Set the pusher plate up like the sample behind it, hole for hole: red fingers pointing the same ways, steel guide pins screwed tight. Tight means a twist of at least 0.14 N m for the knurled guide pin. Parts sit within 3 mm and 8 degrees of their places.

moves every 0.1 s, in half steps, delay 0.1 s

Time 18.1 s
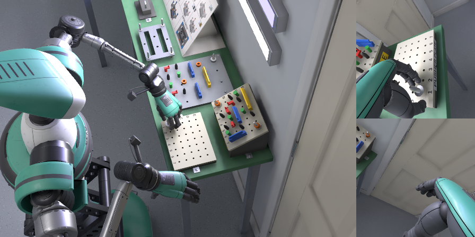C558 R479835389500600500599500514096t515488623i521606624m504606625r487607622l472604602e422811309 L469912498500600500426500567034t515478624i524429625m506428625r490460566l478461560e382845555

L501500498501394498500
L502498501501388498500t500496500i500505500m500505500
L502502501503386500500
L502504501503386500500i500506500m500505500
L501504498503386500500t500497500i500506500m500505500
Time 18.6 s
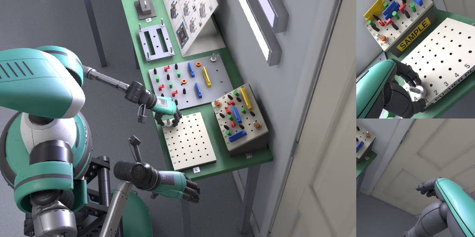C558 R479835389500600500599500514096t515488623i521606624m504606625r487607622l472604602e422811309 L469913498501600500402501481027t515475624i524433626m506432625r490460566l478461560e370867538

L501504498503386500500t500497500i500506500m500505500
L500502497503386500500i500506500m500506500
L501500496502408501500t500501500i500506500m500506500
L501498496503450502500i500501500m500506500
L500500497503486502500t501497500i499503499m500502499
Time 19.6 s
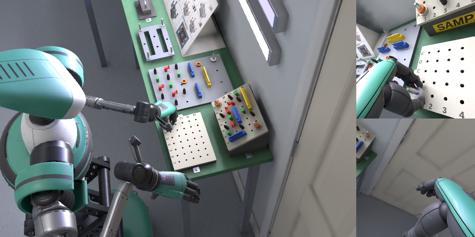C558 R479835389500600500599500514096t515488623i521606624m504606625r487607622l472604602e422811309 L469914498501600502430502429016t516471624i524440626m506439626r490460563l479460557e376885512

L496500502500626500500t500484495l500500498e468398644
L496500502499626502500t499484495r500500497l500500498
L496500502499622502500
L496500502497612500500r500499497l500499498
L498500503497604500500
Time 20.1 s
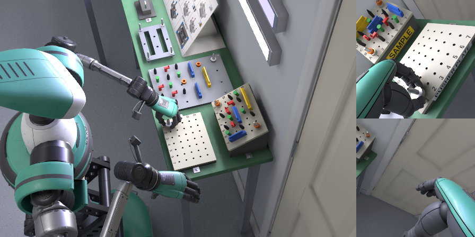C558 R479835389500600500599500514096t515488623i521606624m504606625r487607622l472604602e422811309 L469914497501600501404500528016t516471624i524440626m506439626r490460559l479460554e372860545

L498500503497598500500e560424543
L498500506498594499500r499499499l500499498
L500500507498598499500
L501500506499610502500
L501500506499622502500t499485496r500499499
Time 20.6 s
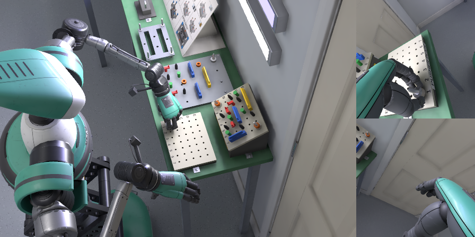C558 R479835389500600500599500514096t515488623i521606624m504606625r487607622l472604602e422811309 L469914497501600500459500591016t515470624i524440626m506439626r490458557l478459551e385847554

L502500504499626502500
L502500504500626500500
L502500504500626500500
L503500502500610500500t499491498i499507498m500506498
L503500502502566501500t500498500i500501500m500501500
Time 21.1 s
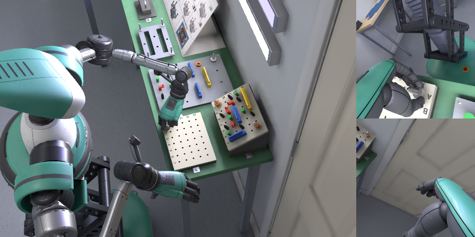C558 R479835389500600500599500514096t515488623i521606624m504606625r487607622l472604602e422811309 L469914498500600499561501579016t515470624i524440626m506439626r490458556l478459551e407857543

L503500502502526501500t500501500i500499500m500499500
Lt500501500i499498500m500499500
Lt500502499i499498499m500498499
Lt500503500i500498500m500498500
L500500500t500507500i500491499m500491499r500501502l500501501
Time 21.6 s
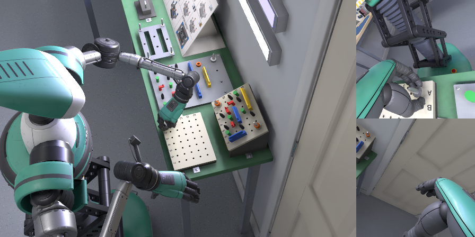C558 R479835389500600500599500514096t515488623i521606624m504606625r487607622l472604602e422811309 L469914498499600499575501566021t515472624i524437626m506436626r490458556l478459551e414857539

Li500490499m500491499r500501504l500501503
Lt500503500i500492499m500493499l501503504
L500498500500488500500i500498500m500499500r500501506l501501505
L500494500500448500500e465492526
L499492502500410500500r500501505l500500503
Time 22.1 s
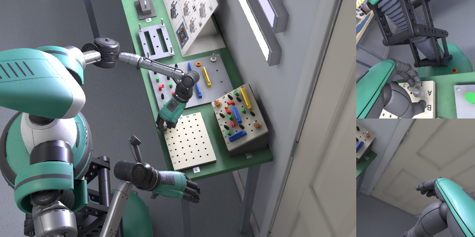C558 R479835389500600500599500514096t515488623i521606624m504606625r487607622l472604602e422811309 L469913498499600499571501571036t515478624i524427625m506427625r490459562l479461556e414857539

L496494502500392500500i500501500m500501500r500500502
L497496500498388499500r500500502l500500502
L498498499498386499500
L500498500500388500500
L500500500500392500500
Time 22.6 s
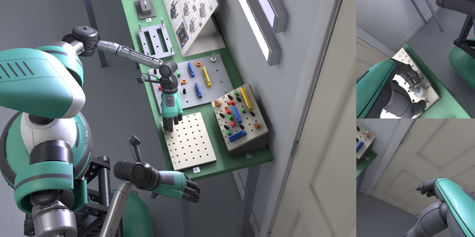C558 R479835389500600500599500514096t515488623i521606624m504606625r487607622l472604602e422811309 L469913498500600500484500599034t515478624i524428625m506429625r490460566l478461559e394853550

L498500499500396497500
L498498496500400497500e442488506
L498496493500404497500e434542477
L500498497500398497500e433582449
L502500501501392498500m500501500
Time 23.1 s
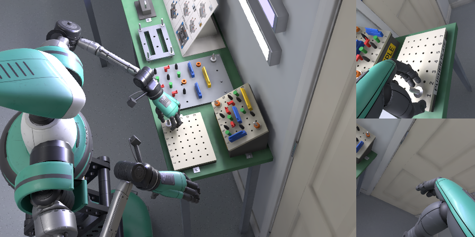C558 R479835389500600500599500514096t515488623i521606624m504606625r487607622l472604602e422811309 L469913497500600500414500550034t515478624i524428625m506429625r490460566l478461559e378848553

L502500501501386498500t500496500i500504500m500505500
L502502501503386500500m500505500
L503504500503386500500t500496500i500504500m500505500
L501504498503386500500t500497500i500504500m500505500
L502502497503386500500t500497500i500504500m500505500
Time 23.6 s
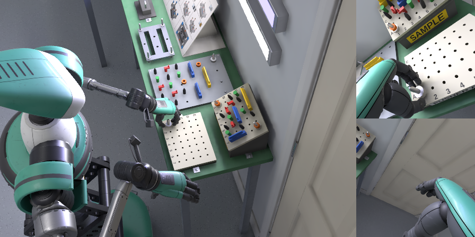C558 R479835389500600500599500514096t515488623i521606624m504606625r487607622l472604602e422811309 L469914498501600500410501457025t515474624i524433625m506434625r490460566l478461559e370874529

L502500497503388500500t500497500i500504500m500505500e562558379
L501498496502420501500t500501500i500504500m500505500
Li500504500m500501500
Li500504500
L498500499502504501500i500505500m500501499
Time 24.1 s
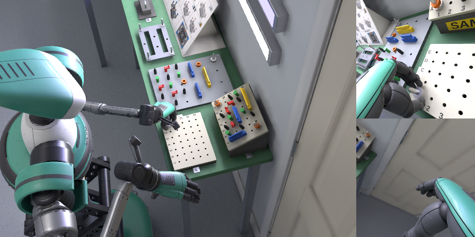C558 R479835389500600500599500514096t515488623i521606624m504606625r487607622l472604602e422811309 L469914498501600501455501411020t515473624i524438625m506438626r490460566l478461559e380887506

L498500499502538501500t501495499i499501499m500505498
L497500500500584500500t501489498i499504498m500508497r500500498l500500498
L497500500500614500500t502483496i498507497m499510496r500500497l501500497e440440628
L497500500500624500500i499508497
L497500500498626499500t500485495i498509497m499510496r500500497l501499498
